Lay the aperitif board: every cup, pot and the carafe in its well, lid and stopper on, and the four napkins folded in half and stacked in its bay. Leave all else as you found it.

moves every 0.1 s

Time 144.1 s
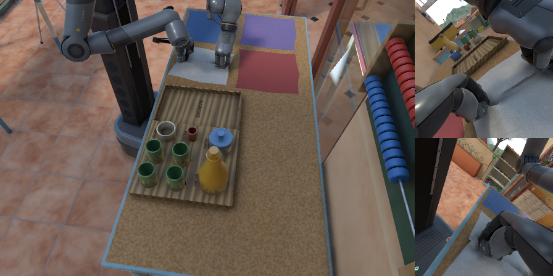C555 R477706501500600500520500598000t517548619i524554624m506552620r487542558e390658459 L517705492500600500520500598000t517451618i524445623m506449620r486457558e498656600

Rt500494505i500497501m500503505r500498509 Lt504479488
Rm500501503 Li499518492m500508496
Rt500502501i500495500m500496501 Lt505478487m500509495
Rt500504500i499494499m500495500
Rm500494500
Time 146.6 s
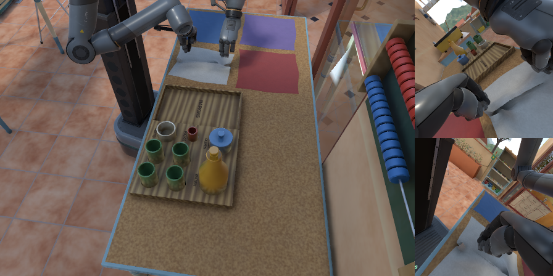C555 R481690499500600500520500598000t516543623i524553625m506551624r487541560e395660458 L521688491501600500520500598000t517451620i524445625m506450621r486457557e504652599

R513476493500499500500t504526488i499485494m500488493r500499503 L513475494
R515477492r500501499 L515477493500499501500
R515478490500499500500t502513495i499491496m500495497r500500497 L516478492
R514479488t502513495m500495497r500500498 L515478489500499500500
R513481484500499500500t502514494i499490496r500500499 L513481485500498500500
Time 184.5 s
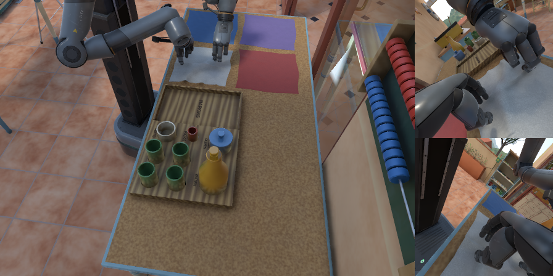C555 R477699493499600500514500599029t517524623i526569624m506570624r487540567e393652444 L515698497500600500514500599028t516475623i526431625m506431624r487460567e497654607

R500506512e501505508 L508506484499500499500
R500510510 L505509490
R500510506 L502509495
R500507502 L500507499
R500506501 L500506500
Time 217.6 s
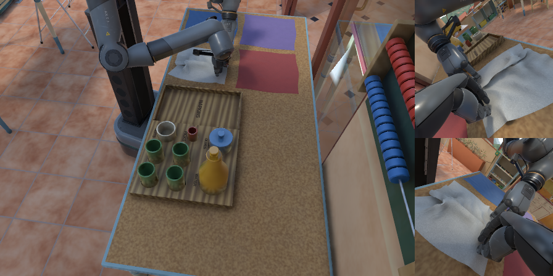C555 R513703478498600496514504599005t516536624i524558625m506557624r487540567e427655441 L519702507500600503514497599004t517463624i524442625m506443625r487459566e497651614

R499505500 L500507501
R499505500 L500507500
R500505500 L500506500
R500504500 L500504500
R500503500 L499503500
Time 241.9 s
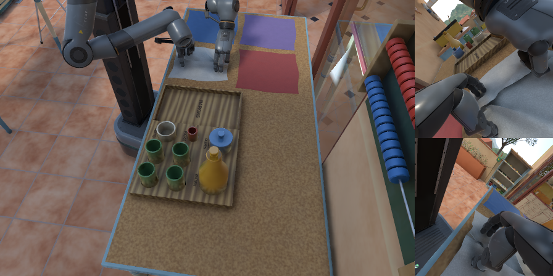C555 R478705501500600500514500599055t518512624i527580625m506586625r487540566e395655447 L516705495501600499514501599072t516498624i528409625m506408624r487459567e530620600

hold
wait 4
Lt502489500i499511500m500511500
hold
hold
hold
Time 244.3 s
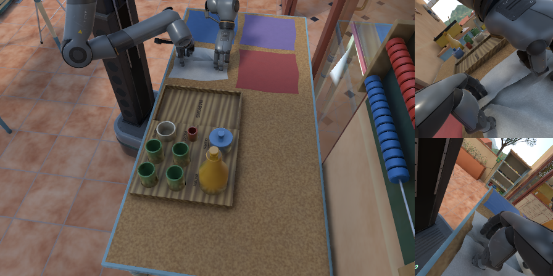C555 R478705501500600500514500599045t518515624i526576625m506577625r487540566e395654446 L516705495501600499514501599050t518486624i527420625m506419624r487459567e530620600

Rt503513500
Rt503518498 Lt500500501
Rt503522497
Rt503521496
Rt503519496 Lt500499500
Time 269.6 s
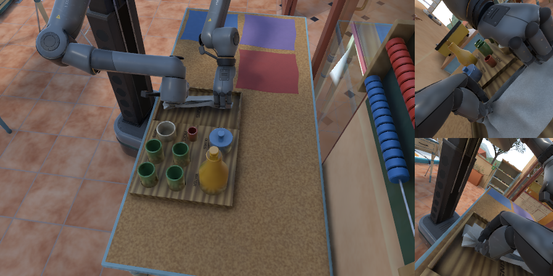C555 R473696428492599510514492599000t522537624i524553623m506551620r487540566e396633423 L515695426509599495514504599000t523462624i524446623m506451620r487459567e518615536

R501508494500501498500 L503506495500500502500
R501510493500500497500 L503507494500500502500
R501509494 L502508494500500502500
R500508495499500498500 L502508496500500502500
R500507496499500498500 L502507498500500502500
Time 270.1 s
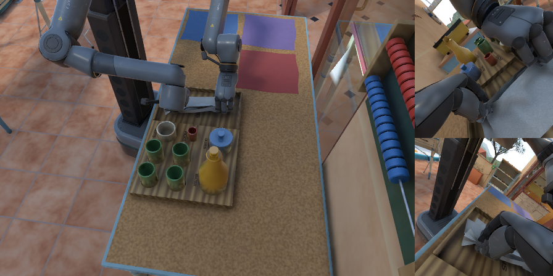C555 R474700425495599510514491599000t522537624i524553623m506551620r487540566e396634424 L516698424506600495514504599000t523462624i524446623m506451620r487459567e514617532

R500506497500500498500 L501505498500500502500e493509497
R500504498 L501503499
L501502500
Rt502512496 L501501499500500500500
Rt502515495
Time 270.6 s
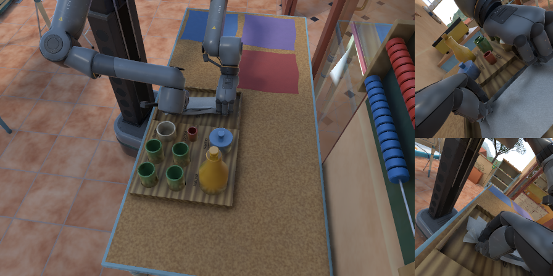C555 R475702424497600509514491599000t522537624i524554623m506551620r487540566e397635424 L516701423504600496514504599000t523462624i524446623m506451620r487459567e511619531

Rt503516494
R500502500
Rt494496500i501506502m500509505 Lt493504500i501494502m500490505
Rt493490500i501511502m500516505 Lt492510499i501488502m500485505
Rt493488500i501512501m500516504 Lt493511499i501487502
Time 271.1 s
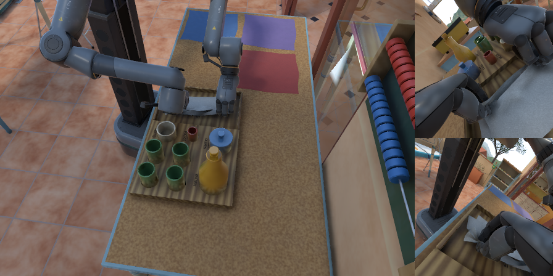C555 R474702424497600509514491599006t519537623i525560625m506560625r487540566e397635424 L516701423504600496514504599008t517466624i525440624m506442624r487459567e511619531

R500501500500500499500t494487500i501506500m500506500 Lt499506500i500495501m500494501
Rt496489500i500500499 Lt501501500
Rt497491501i500498500m500498500 Li500502499
Rm500498500 Lt501499500
Rt499494501
hold
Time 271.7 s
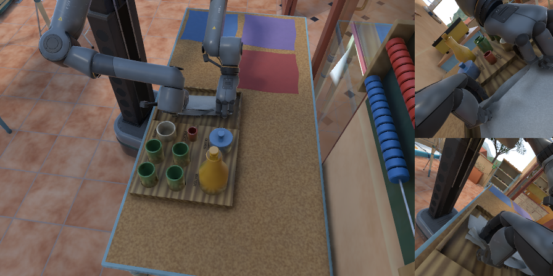C555 R474702424498600509514491599020t514528623i525564625m506565625r487540566e396635424 L516701423504600496514504599018t517471623i525436624m506436625r487459567e511619531

R501502497t500495502 L500500498
R500501496499500500500t501496502 L500499496
R500500494498500500500 L500498492
R499500492497500500500 L499498489499500500500
R499498489496500500500t501497501 L497496486498500501500
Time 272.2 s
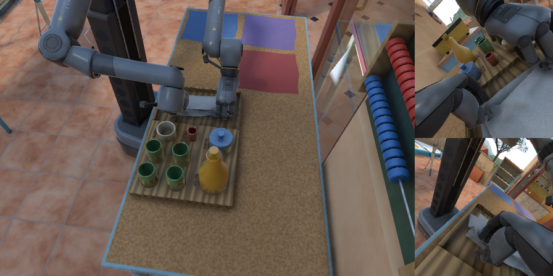C555 R474702422498600506514494599022t516526624i525564625m506565625r487540566e396634424 L516700420503600495514504599018t517471623i525436624m506436625r487459567e508620528

R499494489495500500500t501499501 L498494485
R499488492494500500500t501503500 L499488488497500501500
R499482496493500499500t501505499 L499481493496500502500
R500478500493500499500 L501478499496499502500
R501478505494500499500 L501478504496499502500
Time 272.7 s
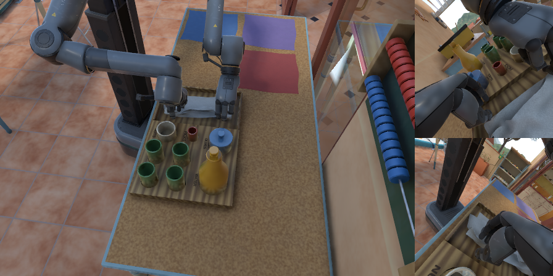C555 R474695418498600495514505599019t517529624i525564625m506564625r487540566e393630422 L515692414500599490514510599018t517471623i525436624m506436625r487459567e508617527

R502483511495500499500 L502482511497500502500
R502488517495500500500 L502487516e526491522
R502492521495500501500 L502492519e523491521
R503494523495500500500 L502495520500500501500
R503495522496500500500 L502496518
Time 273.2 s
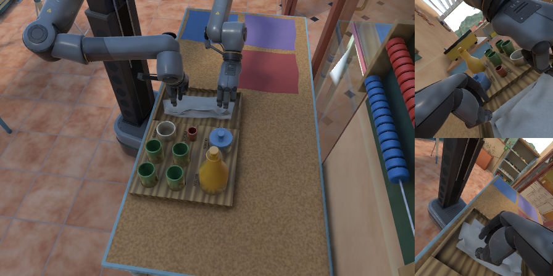C555 R475688427499599485514515598019t517529624i525564625m506564625r487540566e390627422 L516686423499599487513513598018t517471623i525436624m506436625r487459567e521613538

R502496520497500501500 L502497516
R502497516497500500500 L502497513
R502498512498500500500 L501498510
R501498508499500500500 L501499507
R501498505499500500500 L501499504
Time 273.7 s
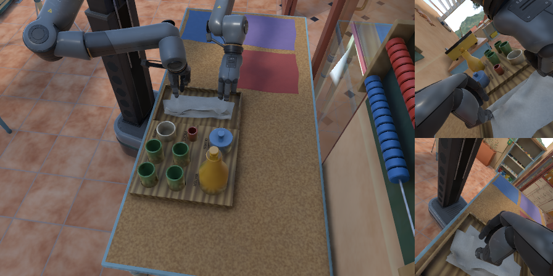C555 R476687434498598480514520597019t517529624i525564625m506564625r487540566e390627422 L517684429498599487513513598018t517471623i525436624m506436625r487459567e526613545

hold
R500500501
hold
hold
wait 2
R500499500e500505500 L500499500e502502501
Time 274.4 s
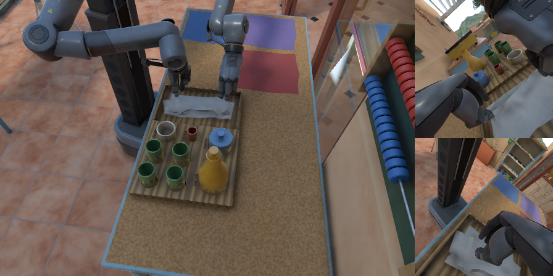C555 R476686435498598479514521597019t517529624i525564625m506564625r487540566e390627422 L517684429498599487513513598018t517471623i525436624m506436625r487459567e526613545

Re500509499 Le503504502
Re500510498 Le504505502
Re500510498 Le504506503
Re500512497 Le504507503
Re501513497 Le504508503
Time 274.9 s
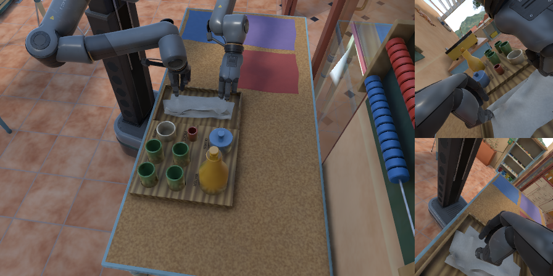C555 R476686435498598479514521597019t517529624i525564625m506564625r487540566e389632421 L517684429498599487513513598018t517471623i525436624m506436625r487459567e528616546

R500499500e501514497 Le504509503
Re501515497 Le504509503
Re502516497 Le504509502
Re502516497 Le504509502
Re502516497 Le503509502
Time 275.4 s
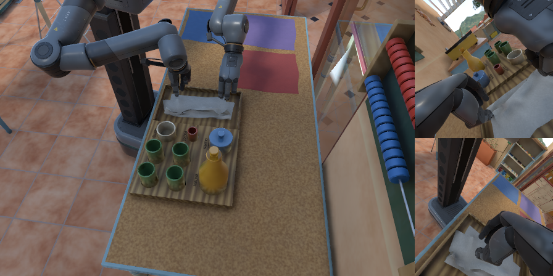C555 R476686435498598479514521597019t517529624i525564625m506564625r487540566e390641419 L517684429498599487513513598018t517471623i525436624m506436625r487459567e530621547

Re503515497 Le503509502
R501500500e503514497 Le502508501
Re503512498 Le502507501
Re502510498 Le501506501
R500501500 L500501500
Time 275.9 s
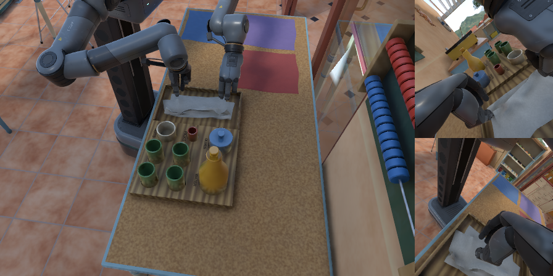C555 R476686435498598479514521597019t517529624i525564625m506564625r487540566e391648418 L517684429498599487513513598018t517471623i525436624m506436625r487459567e531626548

Re501506499 Le501504500
hold
hold
hold
hold
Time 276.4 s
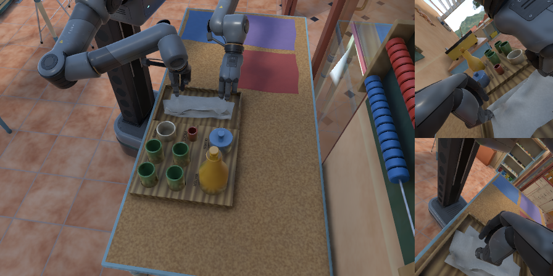C555 R476686435498598479514521597019t517529624i525564625m506564625r487540566e391649418 L517684429498599487513513598018t517471623i525436624m506436625r487459567e531626548

R498501500501499500500t500502500i500497500m500497500 L500501500t500498500i500501500m500502500
R497502500502499500500t500505500i499494500m500494500 L500502499501500500500t500496500i500504500m500505500
R494504499503498500500m500494500 L500504497502500500500t500496500m500505500
R491506499504497500500t500505500i500496500 L500506496503500499500t500496500i500504500m500505500
R489508500506496500500t500509498i500495499m500495498r500500499 L501508495504500499500t500498500i500502500m500501500
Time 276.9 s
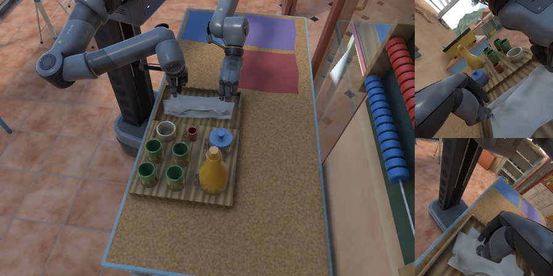C555 R474688435499599483511517598008t517534624i525558625m506558625r487540566e389651419 L517686429499599490513510599009t517466623i525440624m506441625r487459567e530627546

R487509500507495500500t500502500i500499500m500499500r500500501 L501509494505501499500t501492498i500504499m500505498r500500499
R486511499507494500500r500500501 L501512494507501499500t500499500i500501500m500501500r500501500
R486513499507494500500 L500515493507500499500t500494498i500502499m500504498r500500499
R489515499505496501500i500501500m500501500 L501517494505500499500t501485494i499507497m500507496r500500497
R493515499503497501500 L501518496503500499500t500501500i500499500m500499500r500500501
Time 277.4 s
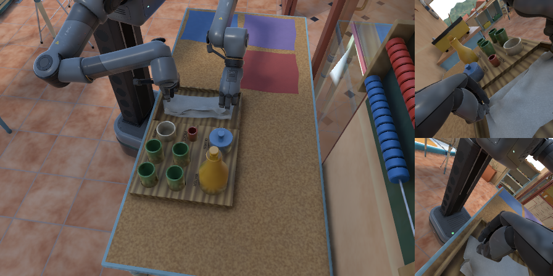C555 R466695435499600496501504600004t517536624i524557625m506557625r487540567e384654423 L518694425500600501514499599000t517456620i524445623m506448622r487460564e524628537

R496514499 L500516498t501496499i500502500m500501500r500500499
R498512500 L500512499t502488495i499506498m500505498r500500498
R499509500 L500508499t502484493i499508497m500508496
R499505500 L500506499t499508503i500498501m500495502r500500503
R500504500 L500505500
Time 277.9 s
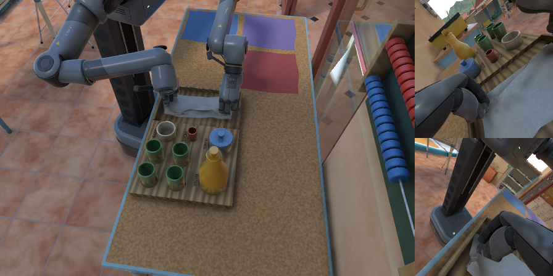C555 R465700435499600497500503600005t517536624i524558625m506558625r487540567e383655424 L518700424501600502514498599000t517458621i524444624m506446623r487460565e522632535

R500505500 L500505501i500498501r500500503
R500505500 L500505501t500504501m500498501
R500503501 L500504500
R500502501 L500503500
R500502500
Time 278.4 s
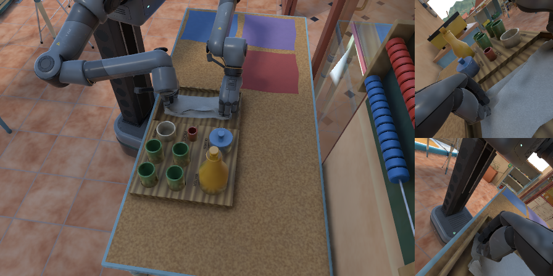C555 R466702435499600497500503600004t517536624i524558625m506557624r487540567e383655425 L518702425501600502514498599004t517464623i524443624m506443624r487460567e522633535

L500501500
hold
hold
hold
L500500500501500500500
R500502500 L500501500
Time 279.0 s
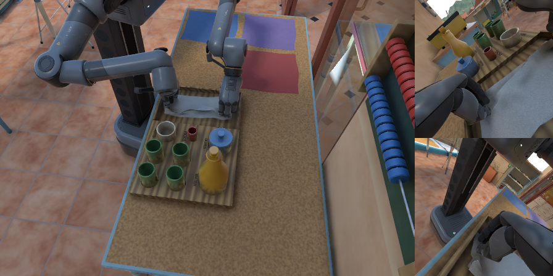C555 R466702435499600497500503600004t517536624i524557625m506557624r487540567e383655425 L518702425501600502514498599005t517464623i524442624m506443624r487460567e522633535

L500502500501500500500
L500503500
R501503500500501500500 L500502499
R501503501m500501501 L501502498
R502502502500502500500t499500500 L501502497
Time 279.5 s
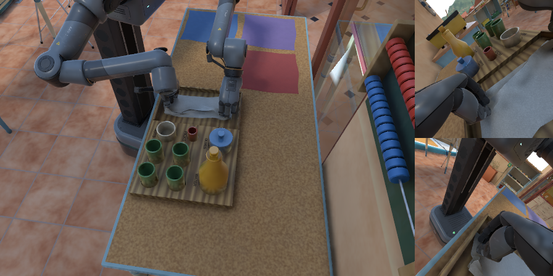C555 R466702435499600496501504600004t517536624i524557624m506557624r487540567e383655425 L518702424501600503514497599004t517464623i524443624m506443624r487460567e521633534

R503502502 L501502495i500499501m500499501
R503502502500503500500i500502500m500502501 L501502494
R503502503500504500500 L501502494i500498501m500498501
R503502504501503500500m500503501 L501502493i500497501
R504502504501503500500 L501502493
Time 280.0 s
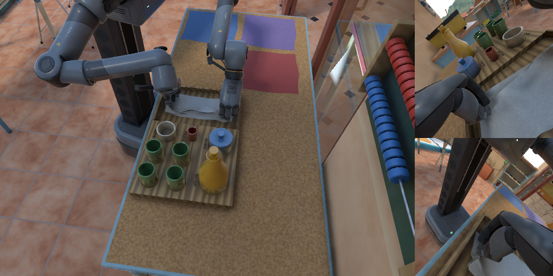C555 R467702437499600497506503600005t516536624i524558624m506557624r487540567e383656425 L518702421500600503514497599004t517464623i524444624m506443624r487460567e518634531

R504502503500503500500i500501501 L501502494m500498501
R503502502500503500500 L501502495i500496501
R502502502 L501502496e496496495
R502502502500501500500t501500500m500502502 L501502497m500498501e497494496
Lm500498501e498497497
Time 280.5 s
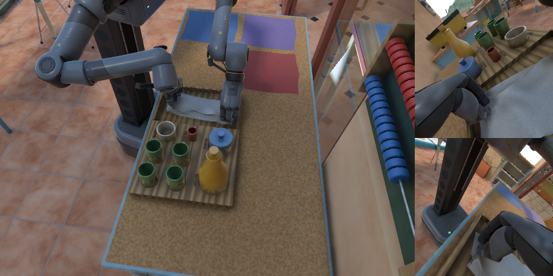C555 R468702438499600497510503599004t516536624i524557625m506557624r487540567e383657425 L519702419501600503514497599004t517464623i524443624m506443624r487460567e516633528

hold
Rm500503501 Li500497501m500498501
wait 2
Rm500503502 Lm500498501
L500503501
Ri500502501 L500503503
Ri500502500m500504501 L500503505
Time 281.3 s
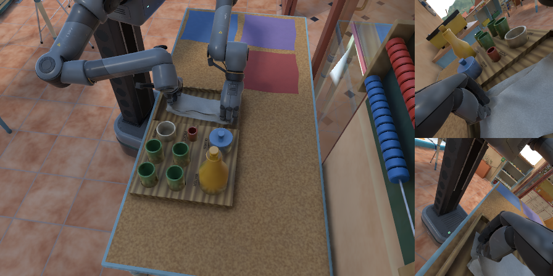C555 R469702438500600497510503599005t517536624i524557625m506557625r487540567e383657425 L519702419501600503514497599006t517464623i525441625m506441625r487460567e516632529

L500503506
Ri500502500 L500503507501500500500
L500503508i500501500
Rt499500500m500503502 L499504508m500501500
L499504507
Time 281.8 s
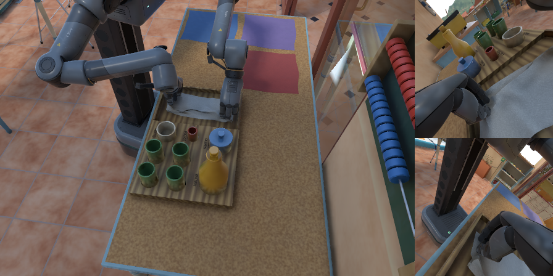C555 R469702438500600497510503599005t517536624i524558624m506558624r487540567e383657425 L519702422501600503514497599007t517464623i525440625m506441625r487460567e520632532

L500503507i500501499m500501499
L501503507
L500503505
Rt500499500 L500503504i500501500
L500502503i500499500
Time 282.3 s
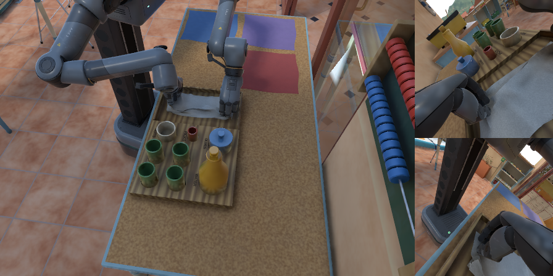C555 R469702438500600497510503599005t516536624i525558624m506558624r487540567e383657425 L518702425501600503514497599005t517464623i524442624m506442624r487460567e522631535

Ri500501501 L500501502t500494498i500502499m500502499r500500499
L500500501t501489496i500505498m500505498r500500497
L500498501t501487496i500506498m500506498
Ri500501500 L500497500t501489496i500505498m500505498r500500497
Lt501492497r500500497
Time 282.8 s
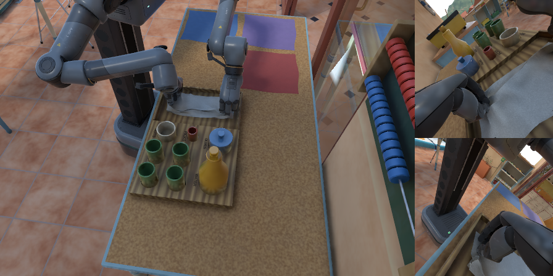C555 R469702438500600497510503599006t516536624i524558625m506558625r487540567e383657425 L518701426501600503514497599000t517456621i524446623m506445623r487460564e523631535

Lt501495498i500502499m500504498r500500497
Lt501497499i500501500m500503499r500500497
Lt500499499m500502499r500500497
Lt500499500i500501500
Lt500500501m500501499r500499498
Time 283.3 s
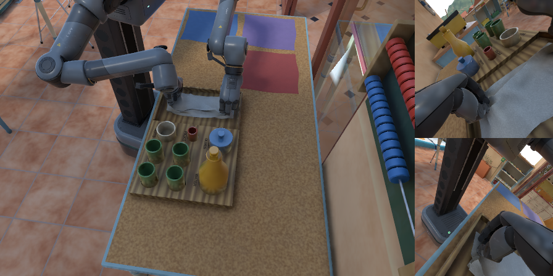C555 R469702438500600497510503599006t516536624i524558625m506558625r487540567e383657425 L518701426501600503514497599000t517457622i524445623m506445623r487459559e522631535

L500500500
Lt500501500i500500501m500500501r500499499
Ri500500501 Lt500502500r500499500
Lt500503501r500500502
L501501500r500500503
Ri500501500m500502501 L501502499r500501504
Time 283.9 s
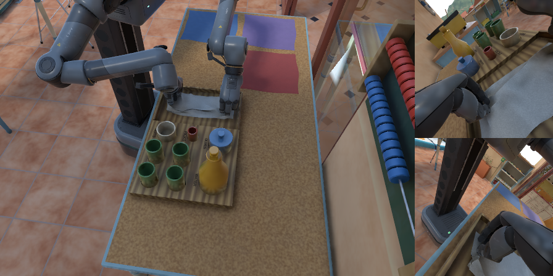C555 R469702438500600497510503599005t516536624i524557625m506558625r487540567e383657425 L518701426501600503514497599000t517460623i524445624m506445624r487459560e523631535

hold
Ri500501499 L500500498r500501503
L500500497
L500500495r500500502
L500500494t500501500
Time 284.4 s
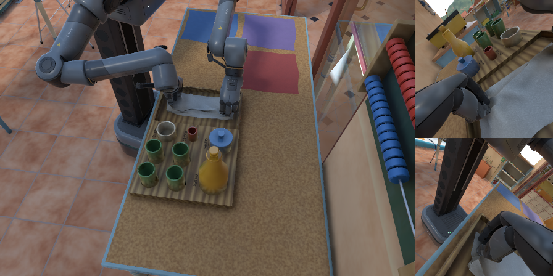C555 R469702438500600497510503599006t516536624i524558624m506557624r487540567e383657425 L519702424501600503514497599000t517461623i524445624m506445624r487460564e521631534

Rt500501500 L500500494i500499500
L500500493r500500501
L500500493
Rt501500500 L501500492
L501501492
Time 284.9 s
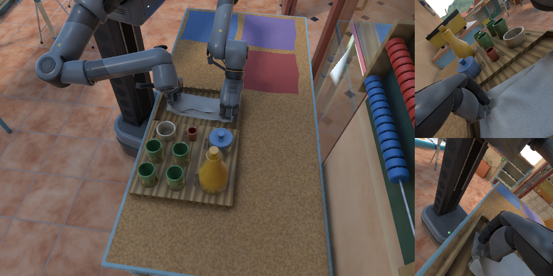C555 R469702438500600497510503599005t517536624i524558624m506558624r487540567e383657425 L519702421501600503514497599001t517462623i524444624m506445624r487460565e518632530

L500501492
L500500493
L500500493
L501500494
L500500495
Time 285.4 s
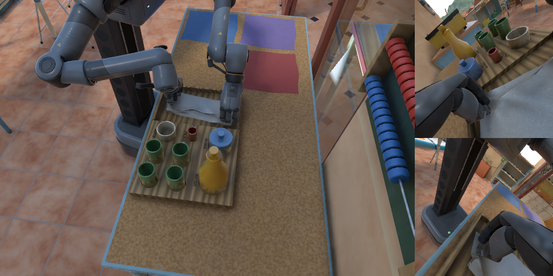C555 R469702438500600497510503599005t517536624i524558624m506557624r487540567e383657425 L518702417501600503514497599001t517462623i524444624m506445624r487460565e513633526

L501500496
Rt499500500 L500500497
L500500498
hold
hold
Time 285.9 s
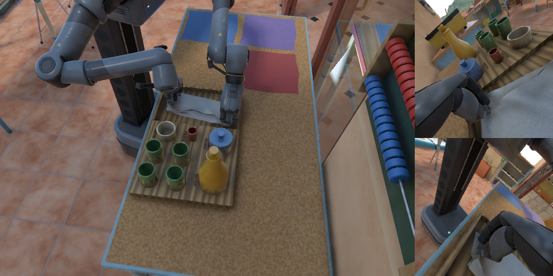C555 R469702438500600497510503599005t517536624i524558624m506558624r487540567e383657425 L519702416501600503514497599001t517462623i524444624m506445624r487460565e511634525

L500502499
L500503500
Rm500503502 L500502501
L500501502
L500501503
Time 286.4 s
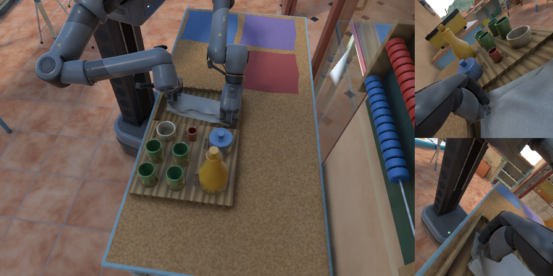C555 R469702438500600497510503599005t516536624i524558624m506558625r487540567e383657426 L518702417501600503514497599000t517462623i524444624m506445624r487460565e512634525

L501501505
L501501506
L500501507e509495507
L500501508
L500501508
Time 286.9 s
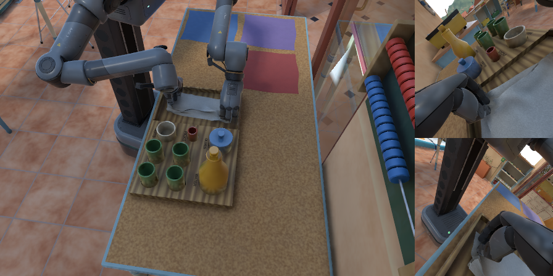C555 R469702438500600497510503599005t516536624i524558624m506558625r487540567e383657426 L519702420501600503514497599001t517462623i524444624m506445624r487460565e516632529

L500502508
L500502508
L500501507
L500501505
L500502503
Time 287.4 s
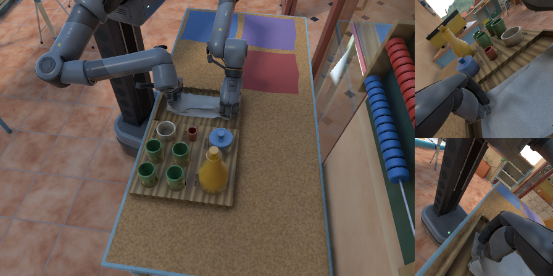C555 R469702438500600497510503599005t516536624i524558624m506557625r487540567e383657426 L518702424501600503514497599000t517462623i524444624m506445624r487460565e520631533

L500501502
L500501502
hold
hold
hold
R500500499t500494500i500505500m500509501 L501499499t500501500i500499500m500498500
